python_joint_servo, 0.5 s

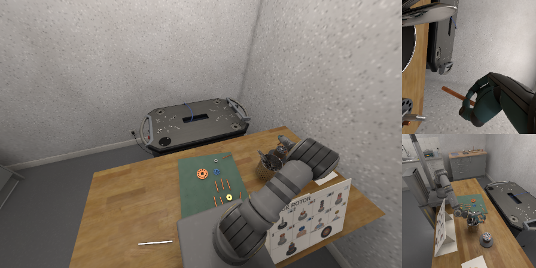R joints 72 45 1 95 -66 -55 -17, 383 -496 229, 48 -70 -53, 87 35 34, 0, tips 16 30 90, 16 46 92, 5 37 53. Torso joints 592. Base. Camera 17 133 816, 67 -21 -71, -30 -95 0
arm.servo_j([1.254, 0.793, 0.015, 1.664, -1.148, -0.965, -0.298])
arm.gripper.move(0.000)
arm.move_thumb(0.016, 0.030, 0.090)
arm.move_index(0.016, 0.046, 0.092)
arm.move_middle(0.005, 0.037, 0.053)
torso.move(0.592)
base.move(0.000, 0.000, 0.000)

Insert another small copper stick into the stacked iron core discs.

arm.servo_j([1.252, 1.051, -0.101, 1.201, -1.519, -1.135, -0.268])
arm.move_thumb(0.016, 0.035, 0.087)
arm.move_index(0.017, 0.041, 0.089)
